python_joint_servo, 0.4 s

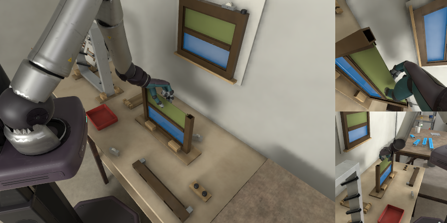R joints -37 48 14 115 65 -47 -72, 454 265 222, 31 -42 -85, 84 54 4, 26, tips 15 26 124, 24 67 125, 6 67 125, -10 40 66, -21 39 59. Torso joints 821. Camera 316 -446 845, 15 72 -68, 98 -20 0
arm.servo_j([-0.647, 0.837, 0.245, 2.000, 1.126, -0.821, -1.253])
arm.gripper.move(0.026)
arm.move_thumb(0.015, 0.026, 0.124)
arm.move_index(0.024, 0.067, 0.125)
arm.move_middle(0.006, 0.067, 0.125)
arm.move_ring(-0.010, 0.040, 0.066)
arm.move_little(-0.021, 0.039, 0.059)
torso.move(0.821)

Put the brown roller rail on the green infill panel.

arm.servo_j([-0.642, 0.754, 0.251, 2.022, 1.193, -0.794, -1.324])
arm.gripper.move(0.029)
arm.move_thumb(0.015, 0.023, 0.124)
arm.move_index(0.024, 0.070, 0.125)
arm.move_middle(0.006, 0.070, 0.125)
